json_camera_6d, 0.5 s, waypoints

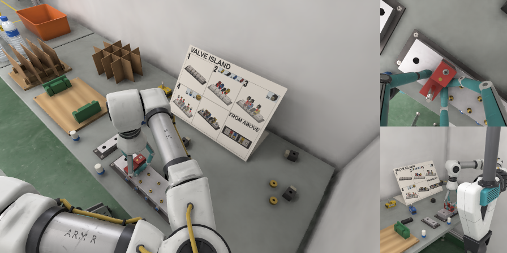R -176 142 728, -7 64 76, 81 48 -33, 22, tips 0 -32 198, 1 8 196, -9 7 196. Base. Camera 696, 2 -66 -75
{"arm": {"position": [-0.176, 0.142, 0.728], "rotation": [0.581, -0.596, 0.554, 0.811, 0.483, -0.331], "gripper": 0.022, "thumb": [0.000, -0.032, 0.198], "index": [0.001, 0.008, 0.196], "middle": [-0.009, 0.007, 0.196]}, "base": [0.000, 0.000, 0.000]}

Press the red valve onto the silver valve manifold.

{"arm": {"position": [-0.175, 0.143, 0.728], "rotation": [0.583, -0.595, 0.553, 0.810, 0.481, -0.336], "gripper": 0.061, "thumb": [0.000, -0.049, 0.199], "index": [0.028, 0.019, 0.199], "middle": [-0.031, 0.019, 0.199]}, "base": [0.000, 0.000, 0.000]}
